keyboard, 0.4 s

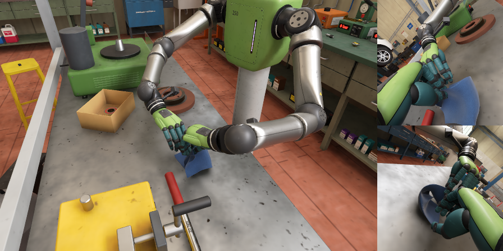R -33 537 627, 24 92 -31, 55 -40 -73, 21, tips 15 28 125, 21 64 125, 4 64 125, -12 64 122, -28 66 110. L 11 502 565, -25 93 26, 66 36 -66, 0, tips 16 -39 126, 21 -53 126, 4 -50 125, -12 -47 122, -28 -49 109. Camera 581, 0 59 81, 100 1 0

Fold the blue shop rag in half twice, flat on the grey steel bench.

R> a16 r44 w7 i4 j3 x1 thumb 0 1 0
